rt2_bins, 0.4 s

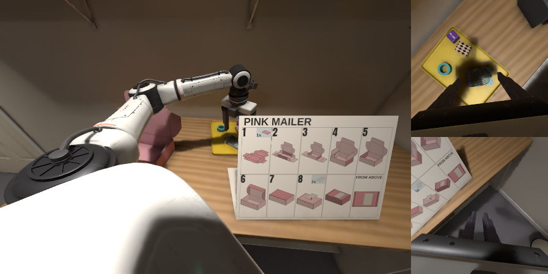R 437 -159 959, 37 8 -92, 0 -100 -9, 20. L 537 401 891, 21 4 -98, 21 -98 0, 107. Base. Head 54 38. Camera 120 70 1262, 46 64 -61, 81 -58 0

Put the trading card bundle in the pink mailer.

0 128 128 128 128 128 128 215 129 127 116 128 128 128 42 128 128 128 128 128
